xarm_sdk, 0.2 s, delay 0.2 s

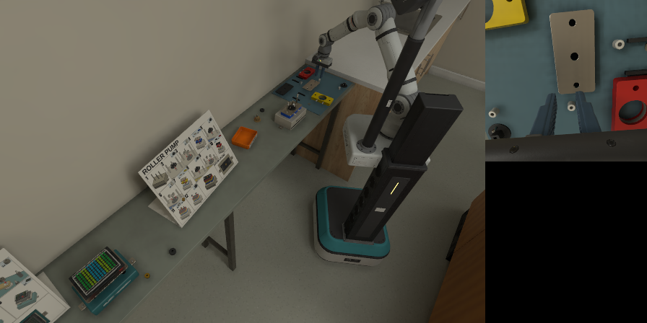R 539 337 947, 0 0 -100, 53 85 0, 24. Base. Camera -1085 603 1947, 65 8 -75, 13 -99 0
arm.set_servo_cartesian([539.4, 337.5, 947.2, -179.8, 0.0, 147.7])
arm.set_gripper_position(182)
base.move(0.0, 0.0, 0.0)

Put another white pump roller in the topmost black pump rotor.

arm.set_servo_cartesian([572.3, 322.8, 919.2, -180.0, 0.3, 147.7])
